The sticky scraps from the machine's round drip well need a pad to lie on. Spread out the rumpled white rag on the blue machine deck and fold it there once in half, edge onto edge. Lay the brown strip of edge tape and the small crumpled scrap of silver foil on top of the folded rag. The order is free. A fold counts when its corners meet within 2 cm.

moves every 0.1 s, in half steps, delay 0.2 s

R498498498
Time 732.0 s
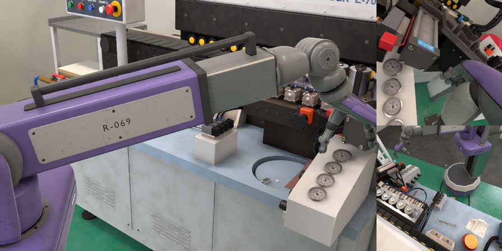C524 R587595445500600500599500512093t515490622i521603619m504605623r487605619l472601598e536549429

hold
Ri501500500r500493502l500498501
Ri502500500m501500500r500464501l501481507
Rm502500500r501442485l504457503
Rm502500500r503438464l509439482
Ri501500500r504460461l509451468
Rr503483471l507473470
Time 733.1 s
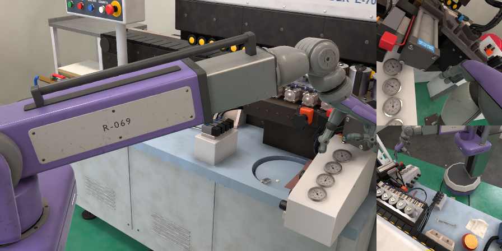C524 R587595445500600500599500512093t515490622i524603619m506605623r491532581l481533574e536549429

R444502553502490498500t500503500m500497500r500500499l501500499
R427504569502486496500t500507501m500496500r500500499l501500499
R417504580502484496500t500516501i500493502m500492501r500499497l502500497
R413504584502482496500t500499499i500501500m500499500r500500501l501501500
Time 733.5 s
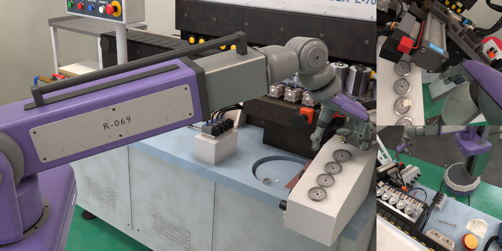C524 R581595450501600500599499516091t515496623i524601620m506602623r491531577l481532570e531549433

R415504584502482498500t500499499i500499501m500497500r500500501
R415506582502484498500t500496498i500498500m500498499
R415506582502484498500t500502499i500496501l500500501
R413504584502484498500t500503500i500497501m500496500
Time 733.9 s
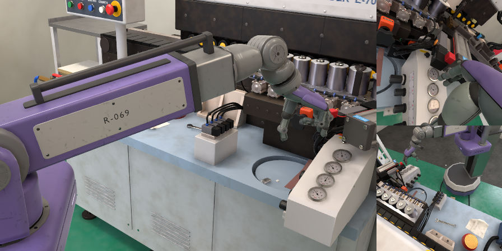C524 R565596467504600501596496527084t515500623i524599621m506598624r492531578l482532570e516551443

R415504584502482498500t500504500i500495501m500495500
R415504584502482498500t500504500i500494501
R417506582502484498500i500493501m500496500
R417506584502484498500t500503500i500495501m500495500
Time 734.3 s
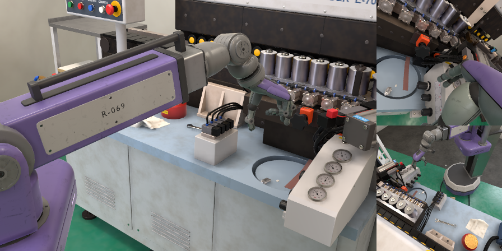C524 R548598484505600502593494537077t515502622i524595622m506593623r492531578l482532570e502553453

R419508584502484498500t500503500i500495501
R419510586502482498500i500496500m500495500
R419512584502484498500t500503500i500496500m500495500
R421514586502488500500t500503500
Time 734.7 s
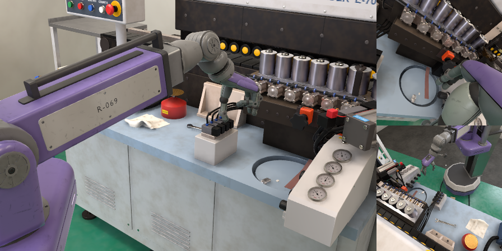C524 R532599501507600503588492547066t515506622i524587623m506588623r492531578l482532570e489555464

R421514586502490500500t500503500i500497500m500496500
R423516589502490500500t500503500i500497500
R425516587502490500500t500503500i500496500m500496500
R425518587502490502500t500504500i500497500
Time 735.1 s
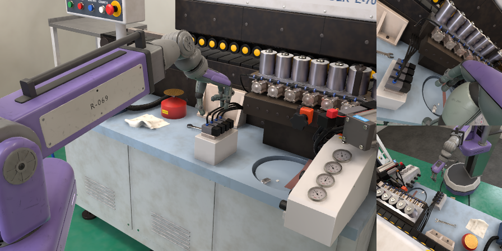C524 R516602518508600504583491555058t515510622i524583623m506583623r492531578l482532570e478558476

R425518589502490502500t500504500i500496500m500496500
R425518589500488502500t500504500
R425520589500488500500t500503500i500496500m501496500
R425520589502490500500t500503500
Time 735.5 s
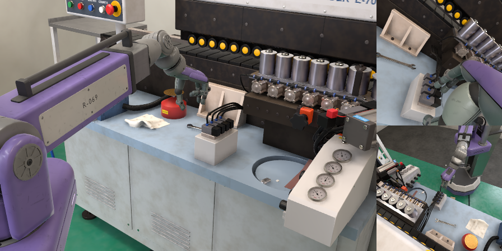C524 R501606536507600505580491560050t515514622i524579623m506579623r492531578l482532570e467561490

R427522589502490500500i500496500m500496500
R429526587502490502500t500503500
R429532587502492502500t499503500
R429534587502494500500t499504500i500498500m500498500
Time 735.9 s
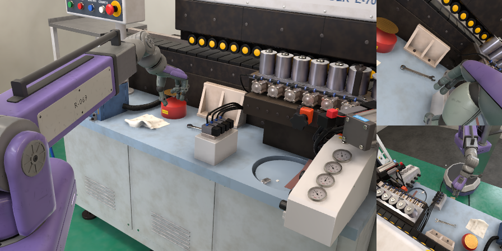C524 R486610554507600505575491565042t516518622i524575623m507575623r492531578l482532570e457564505

R431540583502494500500t500502500
R431544583t501509498i500494499m500494498r500500498l501500499
R433546584500496500500t500502500i500499500m500499500r500500499l501500500
R433546584500496500500t500502500i500499500m500499500
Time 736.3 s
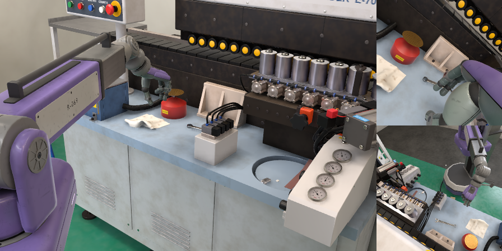C524 R472618571507600506572491569036t515521622i524572623m506572623r492531578l482532570e447570521

R440542574502496500500t500505499i500497500m500497500r500500498l501500499
R452536561502496502500t500501500i500501500m500501500r499500500l500500501
R468522539i500501500m500501500
R486508517r500500501
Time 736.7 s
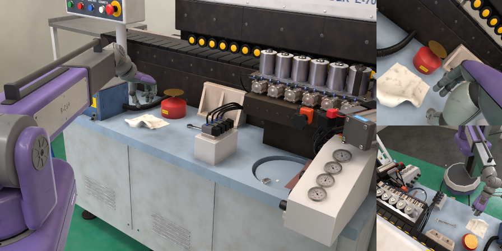C524 R459627588507600506570491571029t515525622i524569623m506569623r492531578l482532570e436578537

hold
hold
hold
hold
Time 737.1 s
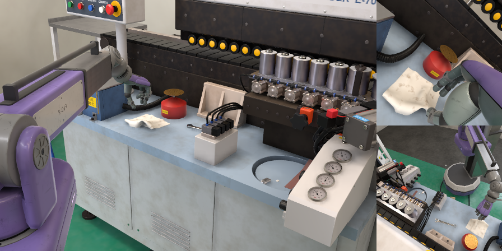C524 R455630593506600506569491571029t515526622i524570623m506570623r491531578l482532570e433581542

hold
R502496498
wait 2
R500498498
hold
R504502502
R514520522500500502500
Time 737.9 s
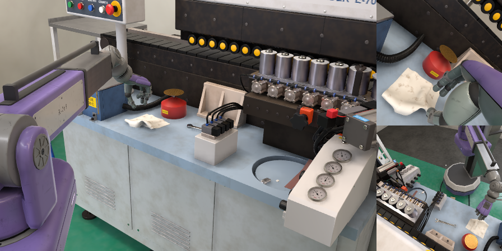C524 R455630593506600506569491571029t515526622i524570623m506570623r491531578l482532570e434580542

R528540543499498506500
R540558562499498508500
R543562569501500508500
R534558558501500508500
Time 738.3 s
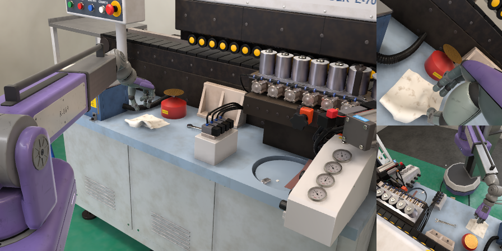C524 R458635598504600506569493572029t515526622i524570623m506570623r491531578l482532570e436583546

R526548541
R514538522
R505530507
R502516500
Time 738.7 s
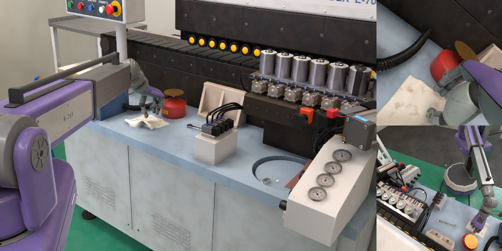C524 R465647609499600506569496572029t515526622i524570623m506570623r491531578l482532570e445593558

hold
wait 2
R500500498
R500504498
R500506500
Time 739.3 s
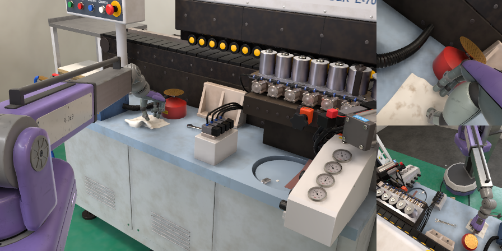C524 R465650609499600506569496572029t515526622i524570623m506570623r491531578l482532570e445597559

R500506500
R500506500
R500508498
Ri500499500
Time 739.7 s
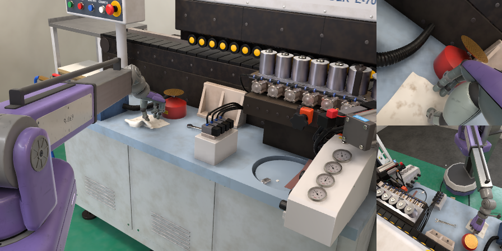C524 R465651610499600506569496572029t515526622i524570623m506570623r491531578l482532570e445598559

R500506498t501506499i500497499m500497499r500500498l501500499
Rt501513497i499493499m500493498r500499496l501499497
Rt502517495i499492498m500491497l502499496
Rr500499496l502499496
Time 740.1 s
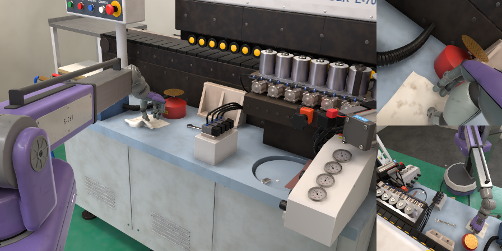C524 R465651609499600506569496572028t515527621i524569623m506570623r492531578l482532570e445598559

Rt501508497i500495499m500495499r500499496l502500496
R500502498t500503499r500499496l501500496
R500504500t500502500i500497500r500499496l501499496
Rt500502500i500497500m500498500r500499496l501499496
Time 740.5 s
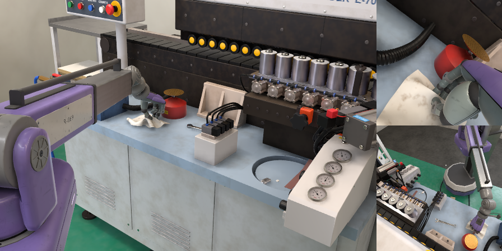C524 R465652610499600506569496572002t517543616i523560621m506560619r492530573l483531564e445599559

Rr500499496l501500496
R498506498t499500501m500499501r500499496
Rt499497503i500500501m500501502r500499496
Rt500502500i500498500m500499501r500500496l500501499
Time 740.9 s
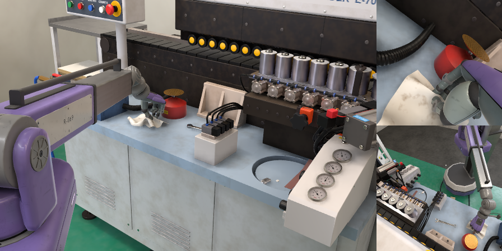C524 R465652610500600507569496572000t517544617i523558621m506558619r492529569l484530559e445599559

Ri500497500m500498501l500501499
Rt501507497i499495498m500496499r500500497
Rt501507498i499495499r500500497
Rt501508497m500497499
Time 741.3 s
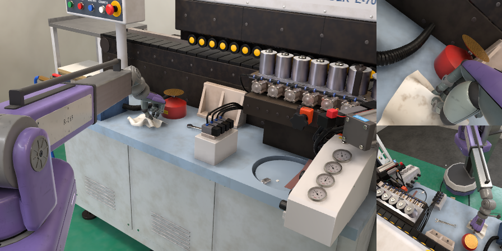C524 R465652610500600507569495572000t516544618i523557622m506556620r492528566l483531557e445599559

hold
R500504498t501509496i499494498m500496499
R500506498i499493498
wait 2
Rm499496499
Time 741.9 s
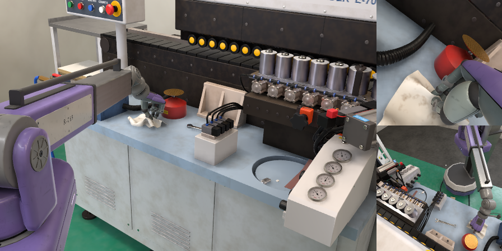C524 R465652610500600507569495572000t516544618i523557622m506555620r492528565l483531557e445599559

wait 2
R500506498500500502500
hold
R499492494500500500500
R499468486500500496500
R498442482501500494500t501510496m500496499
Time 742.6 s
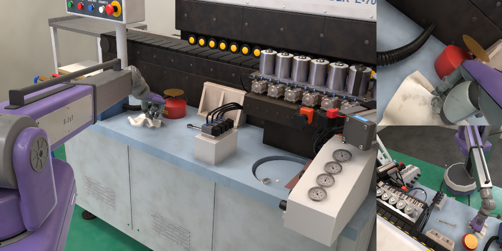C524 R465652610499600507569496572000t516544618i523556622m506554620r492528565l483531557e445599559

R498426478501500494500
R499426474501500494500
R499430466501502492500i499493498m500496498
R499438452501504494500
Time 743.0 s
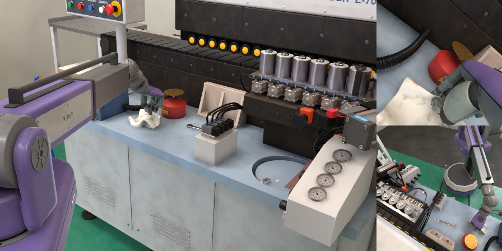C524 R465643607503600507569493572000t516544619i523556622m506554621r492528565l483531557e444591556

R498450438498508498500
R498460425498510502500
R498466419498510502500
R498470417498510502500
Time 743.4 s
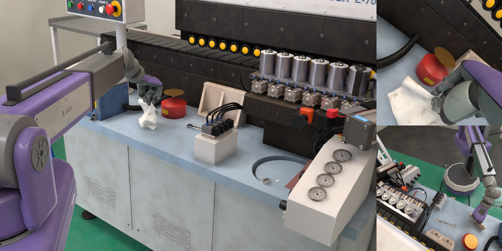C524 R465631598506600507571491570000t517544619i523556622m506554621r492528565l483531557e441581547

R498470417498510502500
R498472421498510502500
R499476430498510502500t501511496
R499482448498508502500
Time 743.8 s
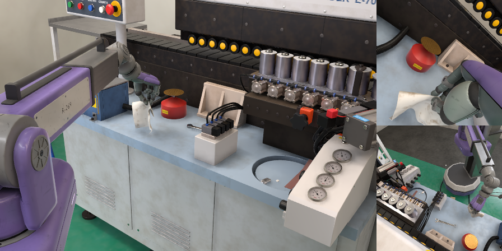C524 R464625582505600506575492565000t517544619i523556622m506554621r492528565l483531557e440576533

hold
R501496492m500495498
Ri499492497
hold
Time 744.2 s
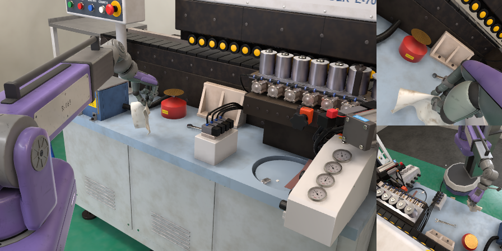C524 R464621572505600505579493561000t517545619i523557622m506554621r492528565l483531557e439572524

hold
hold
hold
hold
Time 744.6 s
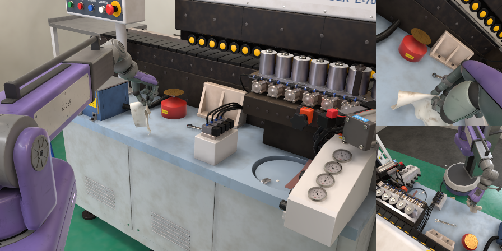C524 R464621572505600504579494561000t517545619i524557622m506555621r492528565l483531557e439572524

hold
hold
hold
hold
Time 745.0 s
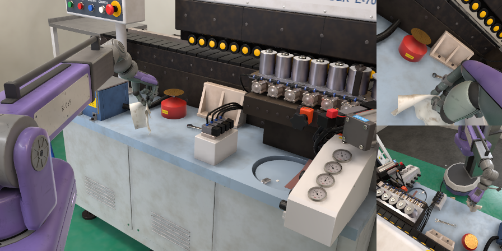C524 R464621572505600504579494561000t517545619i524557621m506555621r492528565l483531557e439572524

hold
hold
hold
hold
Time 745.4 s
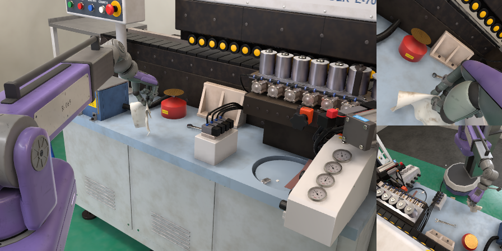C524 R464621572505600504579494561000t517545619i524557621m506555621r492528565l483531557e439572524

hold
R506518503493500507500
R513538507488500515500
R521548514486500517500
